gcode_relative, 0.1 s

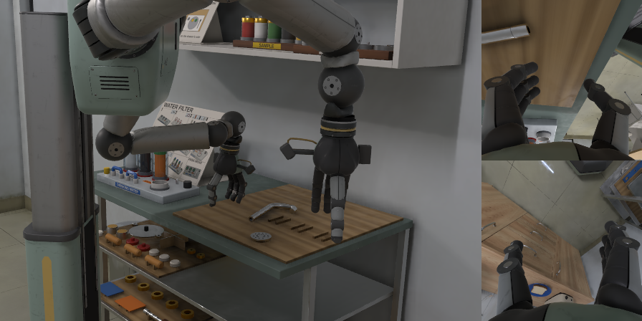R 467 -302 281, 0 0 -100, 0 100 0, 126, tips 0 -75 145, 23 74 147, 0 74 147, -23 74 147. L 228 422 83, -10 3 -99, -62 -78 4, 74, tips 0 46 145, 23 -45 146, 0 -45 146, -23 -45 146. Base. Camera 341 -1278 614, -4 97 -23, 100 4 2

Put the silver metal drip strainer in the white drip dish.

T2 G91 G1 X17.8 Y-23.6 Z-0.8 A0.1 B-1.3 C-0.3 S74.4
